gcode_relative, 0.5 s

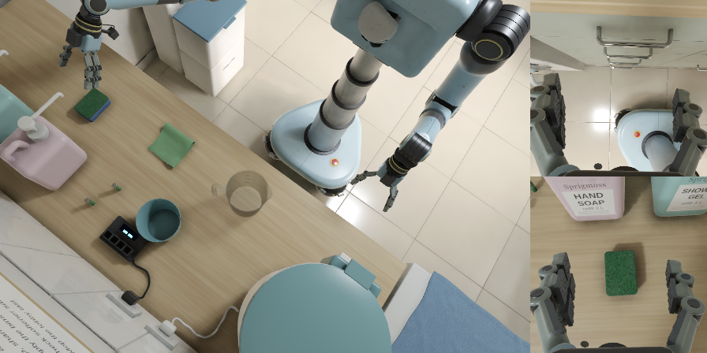R 679 -620 1069, 67 0 -74, -1 -100 -1, 92. L 393 261 922, 47 0 -88, -1 -100 0, 104. Camera 860 88 2027, -27 -11 -96, -59 80 8

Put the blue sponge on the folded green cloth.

T1 G91 G1 X0.3 Y-0.5 Z-44.2
T2 G91 G1 X0.5 Y0.6 Z-44.3
